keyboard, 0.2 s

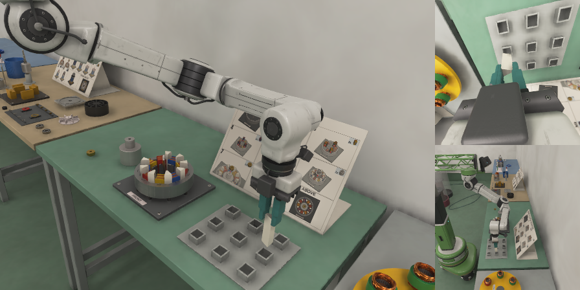R 143 480 595, 0 100 0, -74 0 67, 22. Base. Camera 616, 2 46 89, 100 -5 0

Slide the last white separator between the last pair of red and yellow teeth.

> a7 r41 w8 q4 x22
